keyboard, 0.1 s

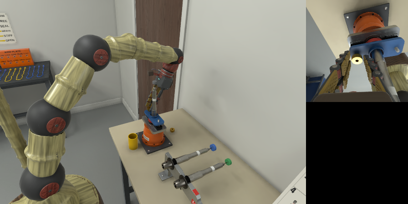R -1 489 789, -39 91 -12, 28 -1 -96, 33. Camera 1506, 1 51 86, 100 -2 0

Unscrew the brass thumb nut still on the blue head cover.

> a1 x17
